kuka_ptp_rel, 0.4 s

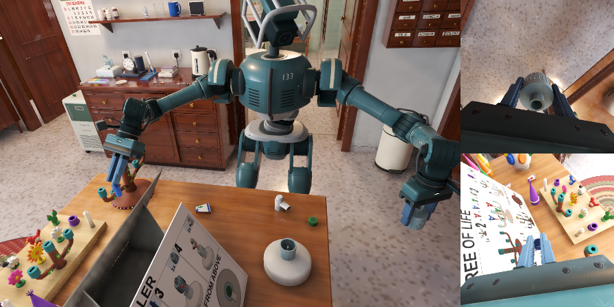R joints 70 52 -47 90 -133 83 39, 630 -379 250, 67 -17 -72, -25 -97 0, 12. L joints 62 52 -41 73 -115 109 37, 520 439 133, 0 0 -100, 47 -88 0, 52. Torso joints 355. Base. Camera 1144 131 723, -80 -25 -55, -25 97 -7

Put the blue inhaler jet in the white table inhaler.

R: PTP_REL {A1 -3.97, A2 4.72, A3 1.79, A4 22.44, A5 4.56, A6 6.11, A7 8.05}
R: GRIP(0.0)
L: GRIP(41.7)
